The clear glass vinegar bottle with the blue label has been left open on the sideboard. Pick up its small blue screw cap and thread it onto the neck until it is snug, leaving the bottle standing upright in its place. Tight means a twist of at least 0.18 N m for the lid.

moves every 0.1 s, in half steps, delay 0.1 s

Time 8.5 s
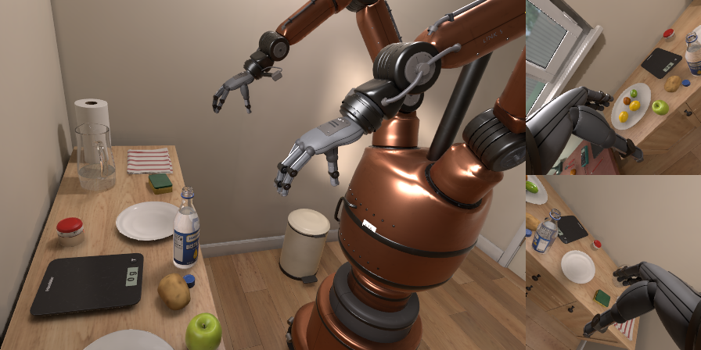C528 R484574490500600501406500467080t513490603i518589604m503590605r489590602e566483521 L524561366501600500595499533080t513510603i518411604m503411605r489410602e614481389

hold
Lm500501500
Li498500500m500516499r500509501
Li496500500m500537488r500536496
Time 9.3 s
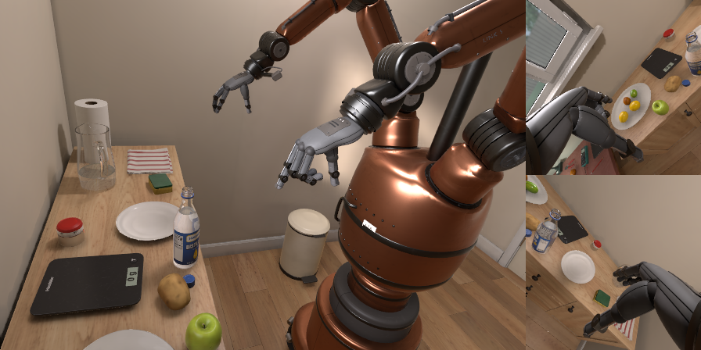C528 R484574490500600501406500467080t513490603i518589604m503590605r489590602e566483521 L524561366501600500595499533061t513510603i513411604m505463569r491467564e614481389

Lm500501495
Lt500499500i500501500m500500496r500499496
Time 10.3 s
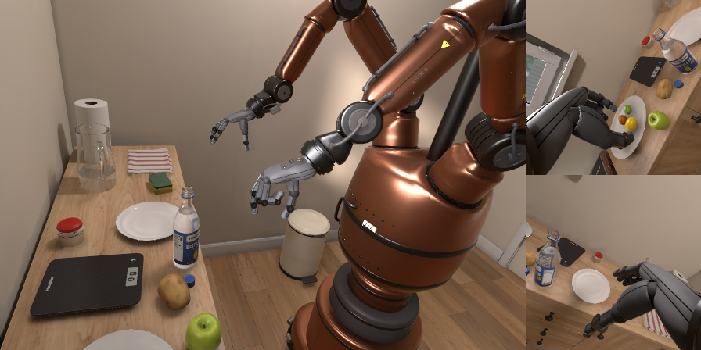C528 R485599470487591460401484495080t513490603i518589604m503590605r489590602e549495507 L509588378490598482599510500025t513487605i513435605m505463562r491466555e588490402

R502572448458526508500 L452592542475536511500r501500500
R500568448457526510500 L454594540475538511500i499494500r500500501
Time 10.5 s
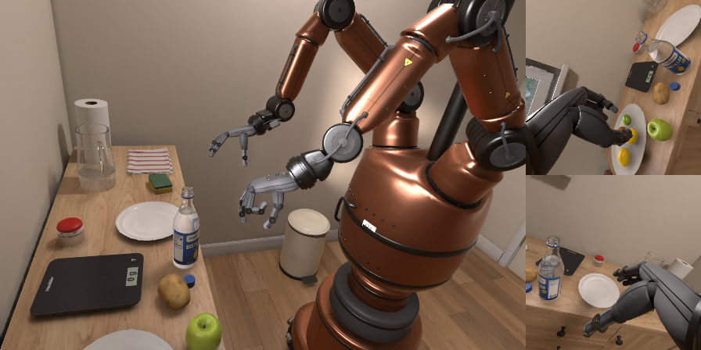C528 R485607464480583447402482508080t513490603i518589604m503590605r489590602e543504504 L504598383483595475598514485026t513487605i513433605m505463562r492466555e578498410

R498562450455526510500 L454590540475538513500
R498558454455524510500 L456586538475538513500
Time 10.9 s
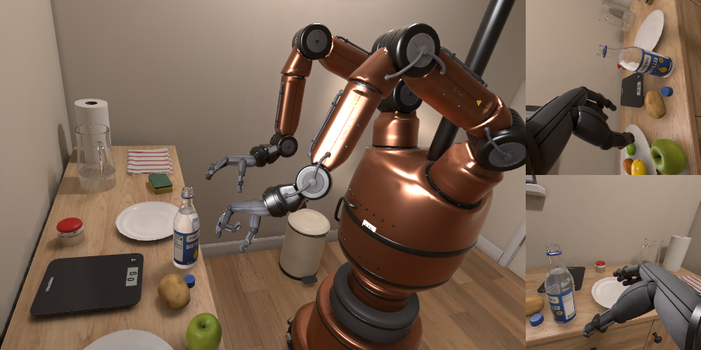C528 R484618454465563430406481530080t513490603i518589604m503590605r489590602e534521500 L494615390468588466589516458030t513490605i512432605m505463563r492466556e567512417

R494544458457526510500 L463572530475538511500
R494542460455524510500 L465570524475538511500
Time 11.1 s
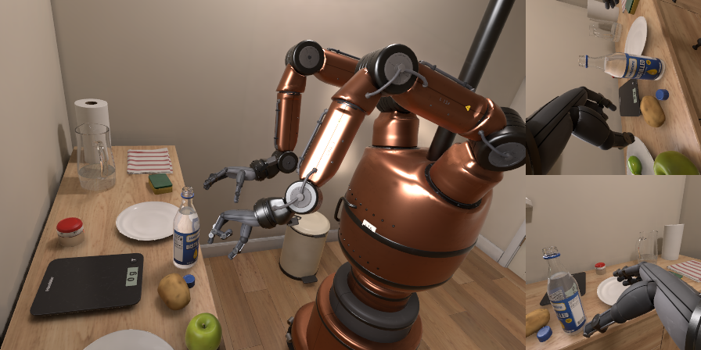C528 R483623449456550425411484542080t513490603i518589604m503590605r489590602e531532498 L490624393459584463581515444030t513490605i512432605m505463563r492466556e562523420

R492536466458524508500 L469564523475538513500
R491530468460524506500 L471560521475538513500
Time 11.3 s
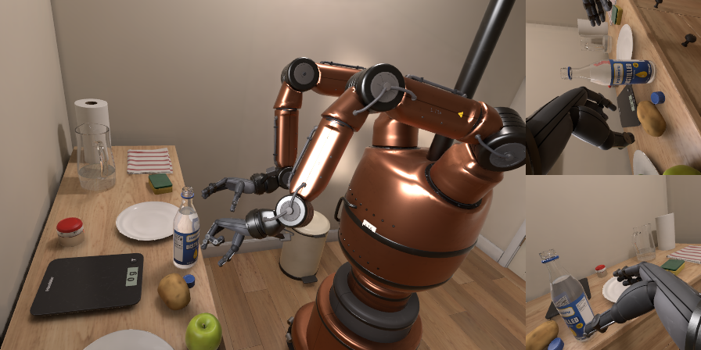C528 R482627445448535422415489552080t513490603i518589604m503590605r489590602e529544496 L485631395451578462572512431030t513490605i512432605m505463563r492466556e559532422

R491524472466520506500 L473554517475538511500
R491518480476514505500 L475548513478536509500
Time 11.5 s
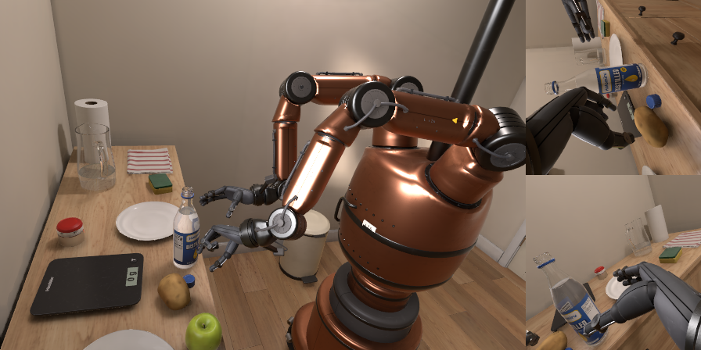C528 R481630441440522423421496561080t513490603i518589604m503590605r489590602e529554494 L482637398442572463560508420030t513490605i512432605m505463563r492466556e558542422

R491512482486508503500 L479538511482528509500
R487510479494504502500 L484530509488520507500
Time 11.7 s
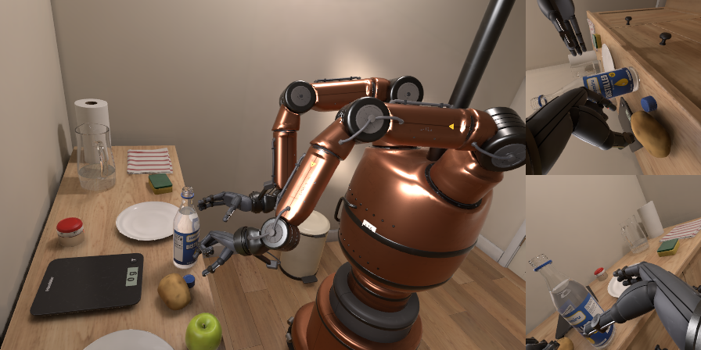C528 R479632439436515425424500565080t513490603i518589604m503590605r489590602e531562492 L478643400433566466547502412030t513490605i512432605m505463563r492466556e557552421

R489506481 L484526505494512504500
L484522503
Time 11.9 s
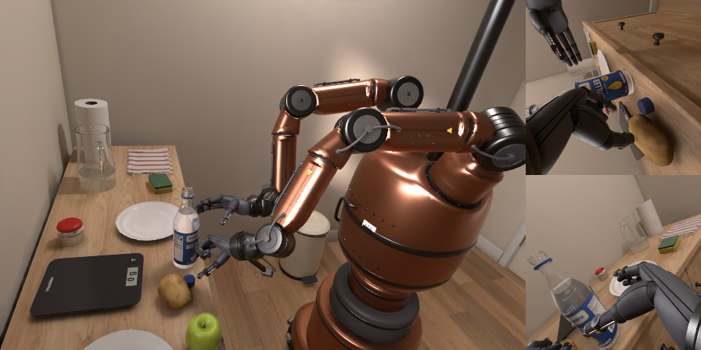C528 R478633437435514425424500566080t513490603i518589604m503590605r489590602e531563491 L477646400431564467543500410030t513490605i512432605m505463563r492466556e557555420

L490516502
hold
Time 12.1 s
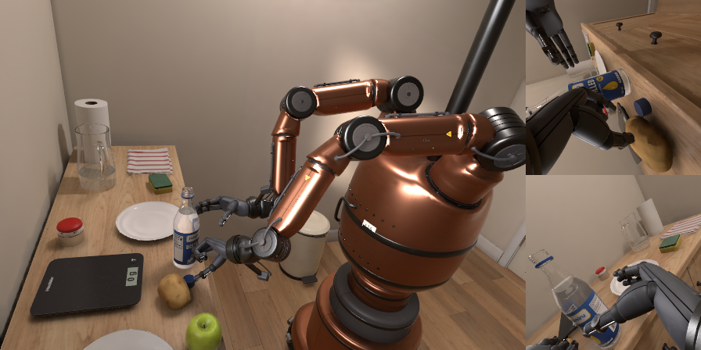C528 R477633437435514425424500565080t513490603i518589604m503590605r489590602e531564490 L475648400431564468542500409030t513490605i512432605m505463563r492466556e558559419

hold
hold
hold
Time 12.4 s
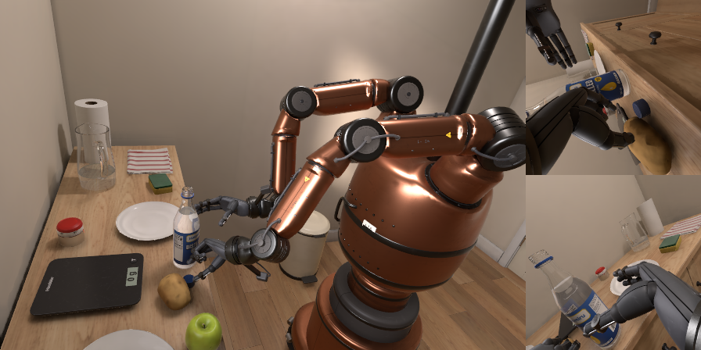C528 R477633437435514425424500565080t513490603i518589604m503590605r489590602e531563490 L475648401431564468542500409030t513490605i512432605m505463563r492466556e558560419

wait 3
L496510504
L492524508
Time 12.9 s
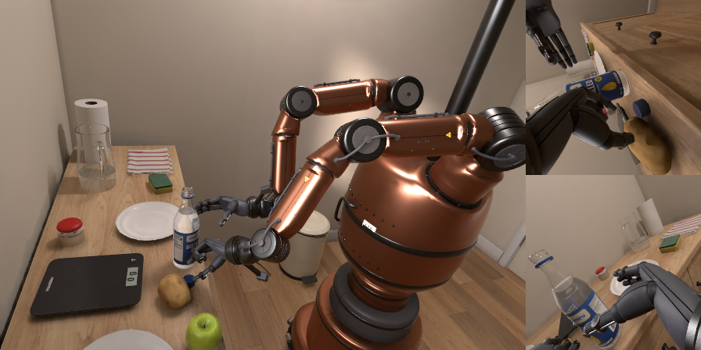C528 R477633437435514425424500565080t513490603i518589604m503590605r489590602e531563490 L475648401431564468542500409030t513490605i512432605m505463563r492466556e558560419

L492532508
L494532508
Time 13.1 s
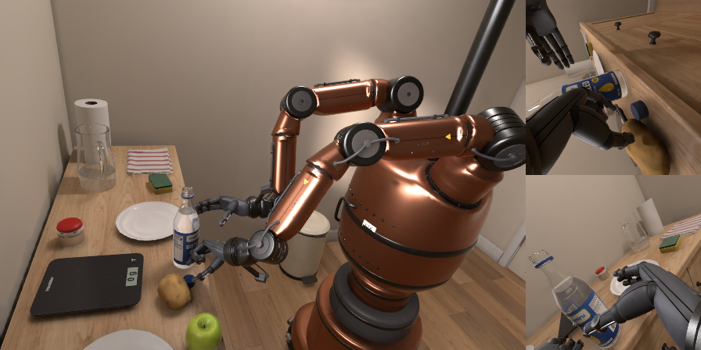C528 R477633437435514425424500565080t513490603i518589604m503590605r489590602e531563490 L474652402431564468542500409030t513490605i512432605m505463563r492466556e559565418

L498530504
L500522502t500495500i500505500
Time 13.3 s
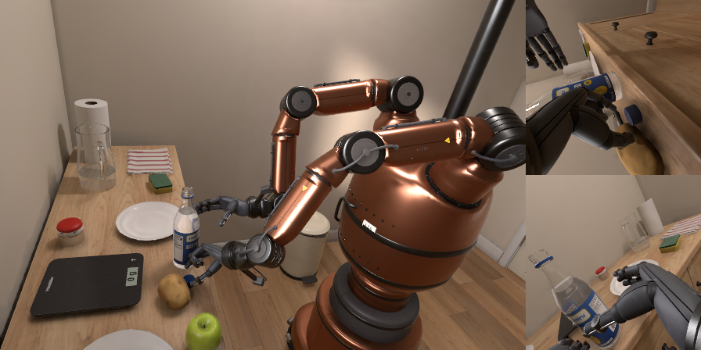C528 R477633437435514425424500565080t513490603i518589604m503590605r489590602e531563490 L473656402431564468542500409030t513490605i512432605m505463563r492466556e560569417

L500514500
L500510500t500495500i500505500
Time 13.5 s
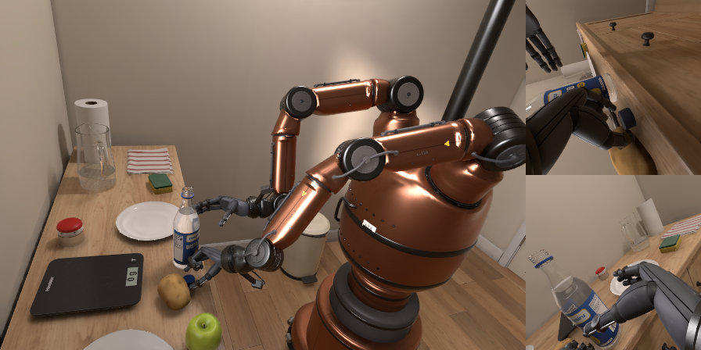C528 R477633437435514425424500565080t513490603i518589604m503590605r489590602e531563490 L473657402431564468542500409029t513489605i512433605m505463563r492466556e560570416

L500504500t500496500i500505500
L502502500t500496500i500505500
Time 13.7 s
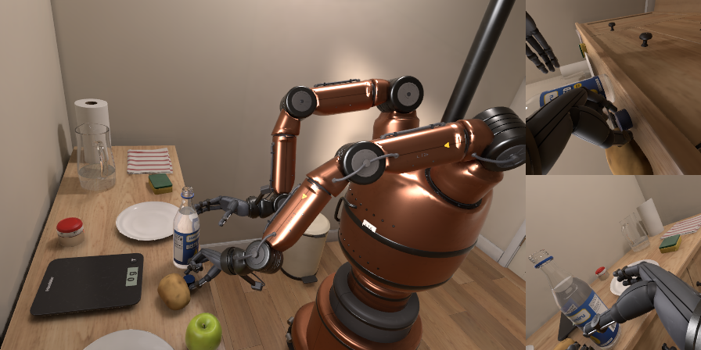C528 R477633437435514425424500565080t513490603i518589604m503590605r489590602e531563490 L473659402431564468542500409023t513486605i513436605m505463563r492466556e561572416

Lt500496500i500505500
Lt500495500i500505500
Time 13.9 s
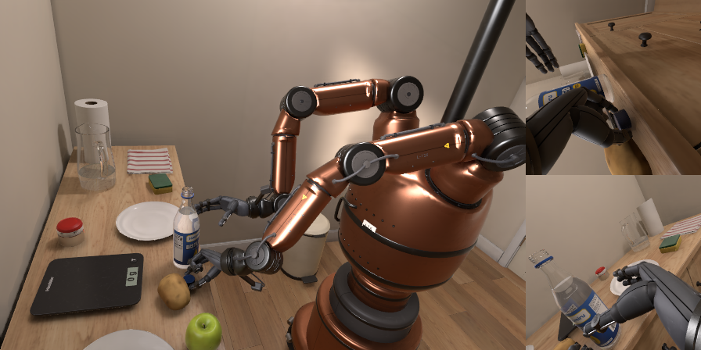C528 R477633437435514425424500565080t513490603i518589604m503590605r489590602e531563490 L473659402431564468542500409019t513483605i513440605m505463563r492466556e561572416

Lt500495500i500503500
Lt501486497i502513497m500500499r500500499
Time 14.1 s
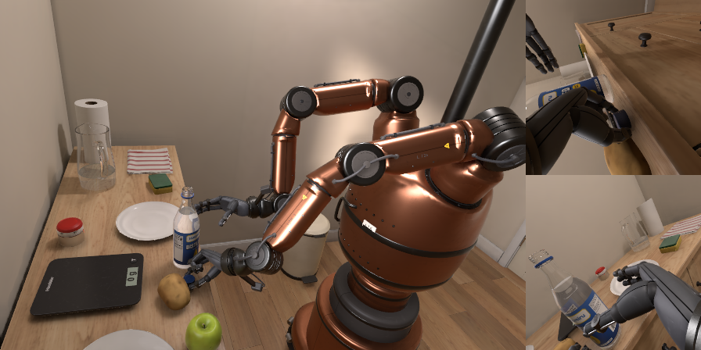C528 R477633437435514425424500565080t513490603i518589604m503590605r489590602e531563490 L473659402431564468542500409017t513481605i512441606m505463563r492466556e561572416

L500496500t502473490i504527489m500500497r500500497
L502480498t504463482i506536481
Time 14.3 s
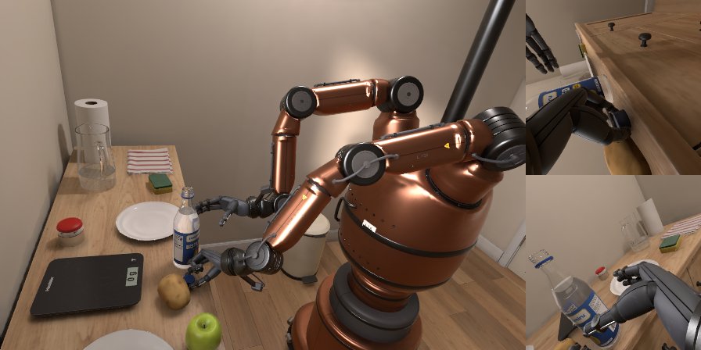C528 R477633437435514425424500565080t513490603i518589604m503590605r489590602e531563490 L473659402431564468542500409014t513479605i516442606m505463561r492466555e561572416

L504462496t504465483m500500497e489458516
L504438494t508465483i500536481m500500497r500500498e487436523
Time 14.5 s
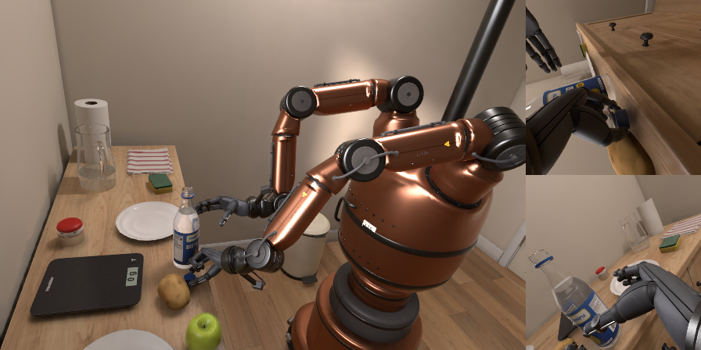C528 R477633437435514425424500565080t513490603i518589604m503590605r489590602e531563490 L473655402431564468542500409013t508478604i516442605m505463559r492466553e559567418

R500500500 L506418492r500500498
R492498490 L506402492t511464483m500500497r500500498
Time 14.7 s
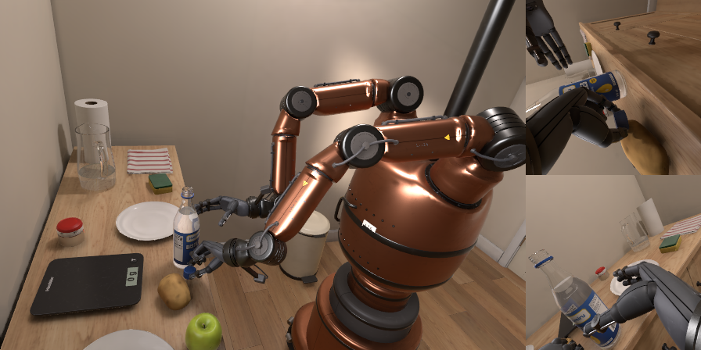C528 R477633437435514425424500565080t513490603i518589604m503590605r489590602e531563490 L474649401430564468542500409013t509479604i514442605m505463558r492466552e558564419

R483496477 L508394492498498500500
R475496467 L506394496498490500500i505535482m500500498r500500498
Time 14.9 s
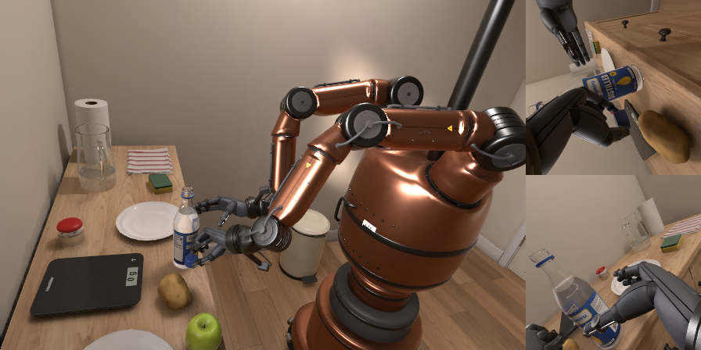C528 R476633435435514425424500565080t513490603i518589604m503590605r489590602e531564490 L475637400431564467543500410014t513479604i514443605m505463556r492466551e557553421

R470496461 L502394502500480500500m500500498r500500498e512402543
R468496460 L498400510502468498500
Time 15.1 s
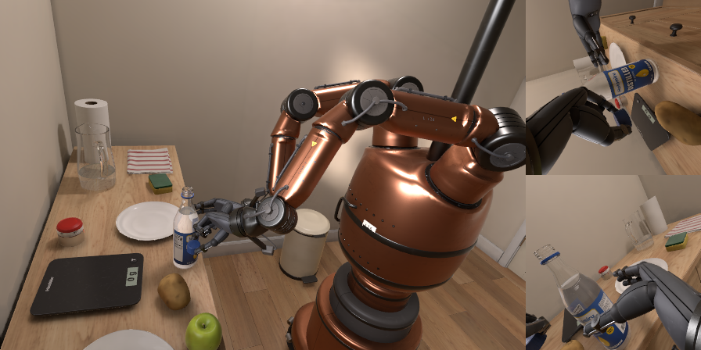C528 R473633431435514425424500565080t513490603i518589604m503590605r489590602e532564488 L475626400432564464547500412014t516479604i513443605m505463555r492466550e558542424

R470496463 L493408516500460498500t502464482m500500498r500499498
R475498469 L491418520500456500500
